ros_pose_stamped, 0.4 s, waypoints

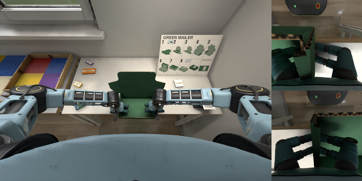R 321 -121 797, 1 0 -100, 2 100 0, 4, tips 19 -11 107, 19 9 105, -19 9 105, -19 -11 107. L 322 116 772, 1 -1 -100, 1 100 -1, 5, tips 19 2 107, 19 -19 105, -19 -20 106, -19 1 106. Base. Head 0 62. Camera 115 0 1473, 47 0 -88, 0 -100 0
right_pose: {position: {x: 0.3214, y: -0.1213, z: 0.7972}, orientation: {x: 0.012, y: 1.000, z: 0.000, w: 0.006}}
right_gripper: {position: 0.0038}
right_thumb: {thumb_x: 0.0186, thumb_y: -0.0113, thumb_z: 0.1067}
right_index: {index_x: 0.0186, index_y: 0.0088, index_z: 0.1054}
right_middle: {middle_x: -0.0186, middle_y: 0.0089, middle_z: 0.1053}
right_ring: {ring_x: -0.0186, ring_y: -0.0110, ring_z: 0.1070}
left_pose: {position: {x: 0.3220, y: 0.1158, z: 0.7719}, orientation: {x: 0.004, y: 1.000, z: -0.006, w: 0.003}}
left_gripper: {position: 0.0049}
left_thumb: {thumb_x: 0.0186, thumb_y: 0.0018, thumb_z: 0.1068}
left_index: {index_x: 0.0186, index_y: -0.0193, index_z: 0.1054}
left_middle: {middle_x: -0.0186, middle_y: -0.0197, middle_z: 0.1056}
left_ring: {ring_x: -0.0186, ring_y: 0.0013, ring_z: 0.1060}
base: {forward: 0.0000, left: 0.0000, turn_left: 0.000}
head: {pan: -0.001, tilt: 1.083}

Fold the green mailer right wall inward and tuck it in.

right_pose: {position: {x: 0.3201, y: -0.1216, z: 0.7801}, orientation: {x: 0.011, y: 1.000, z: -0.001, w: 0.003}}
right_gripper: {position: 0.0000}
right_thumb: {thumb_x: 0.0186, thumb_y: -0.0083, thumb_z: 0.1048}
right_index: {index_x: 0.0186, index_y: 0.0068, index_z: 0.1065}
right_middle: {middle_x: -0.0186, middle_y: 0.0069, middle_z: 0.1064}
right_ring: {ring_x: -0.0186, ring_y: -0.0041, ring_z: 0.1021}
left_pose: {position: {x: 0.3216, y: 0.1156, z: 0.7651}, orientation: {x: 0.004, y: 1.000, z: 0.001, w: 0.002}}
left_gripper: {position: 0.0014}
left_thumb: {thumb_x: 0.0186, thumb_y: 0.0002, thumb_z: 0.1057}
left_index: {index_x: 0.0186, index_y: -0.0174, index_z: 0.1067}
left_middle: {middle_x: -0.0186, middle_y: -0.0185, middle_z: 0.1067}
left_ring: {ring_x: -0.0186, ring_y: -0.0030, ring_z: 0.1050}
base: {forward: 0.0000, left: -0.0001, turn_left: 0.000}
